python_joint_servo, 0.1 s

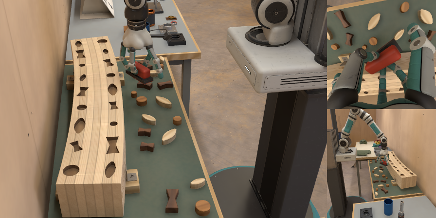R joints 11 18 124 0 37 -38, 478 -80 176, 0 -1 -100, 88 47 0, 29, tips 0 -22 146, 89 -29 145, 12 20 145, -10 21 145, -110 -36 130. Torso joints 695. Base. Camera 580 1144 826, -13 -82 -56, -99 15 0
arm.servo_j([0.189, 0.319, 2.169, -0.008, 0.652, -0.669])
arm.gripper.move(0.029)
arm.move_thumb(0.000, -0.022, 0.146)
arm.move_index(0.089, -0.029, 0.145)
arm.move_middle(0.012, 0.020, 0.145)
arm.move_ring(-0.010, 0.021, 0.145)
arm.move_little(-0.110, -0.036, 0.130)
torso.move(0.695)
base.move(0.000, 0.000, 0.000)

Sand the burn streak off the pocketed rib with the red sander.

arm.servo_j([0.082, 0.297, 2.243, 0.006, 0.600, -0.661])
arm.gripper.move(0.014)
arm.move_thumb(0.000, 0.002, 0.131)
arm.move_middle(0.002, 0.002, 0.134)
arm.move_ring(-0.001, 0.001, 0.134)
arm.move_little(-0.112, -0.036, 0.129)
